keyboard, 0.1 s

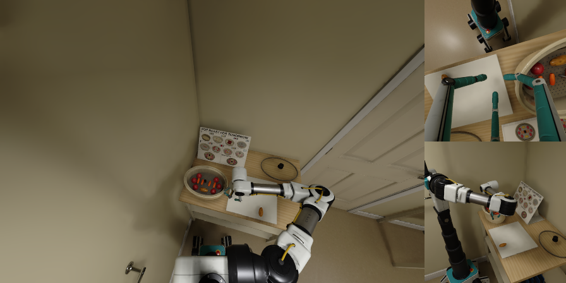R 136 1037 339, -1 100 -3, -48 2 88, 46, tips 0 -30 199, 25 15 200, -26 15 199. Base. Camera 1195, 0 79 61, 100 0 0

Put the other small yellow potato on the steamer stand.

> d16 f4 s5 q4
